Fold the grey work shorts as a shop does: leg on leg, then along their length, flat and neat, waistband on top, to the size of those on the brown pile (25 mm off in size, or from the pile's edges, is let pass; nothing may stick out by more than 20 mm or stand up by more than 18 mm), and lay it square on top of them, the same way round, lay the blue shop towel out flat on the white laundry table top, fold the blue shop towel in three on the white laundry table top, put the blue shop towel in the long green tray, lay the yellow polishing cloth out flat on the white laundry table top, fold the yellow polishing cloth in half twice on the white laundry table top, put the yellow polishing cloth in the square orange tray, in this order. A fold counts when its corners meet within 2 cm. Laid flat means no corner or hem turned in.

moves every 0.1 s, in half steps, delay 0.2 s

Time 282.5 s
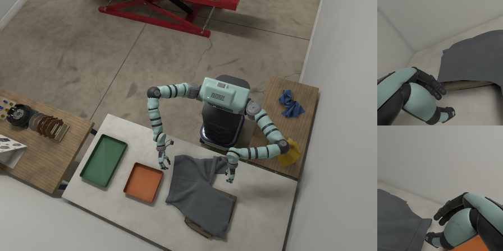C568 R428855316538578451460466415024t513521605i518558605m503558605e415794420 L526863298481598495483502598024t513479605i518443605m504442605e608822333

L516496535506512478500
L511494522504506488500e495502498
hold
hold
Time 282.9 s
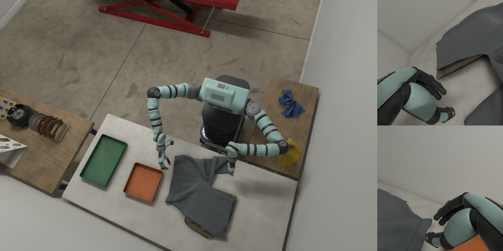C568 R428855316538578451460466415024t513521605i518558605m503558605e415794420 L531864308500600501494499600024t513479605i518443605m504442605e607822333

hold
hold
hold
hold
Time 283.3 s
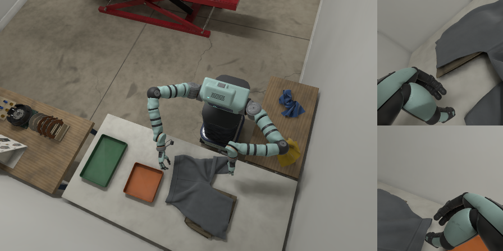C568 R428855316538578451460466415024t513521605i518558605m503558605e415794420 L531864309502600502494498600024t513479605i518443605m504442605e607823333

hold
L503496501
hold
hold
hold
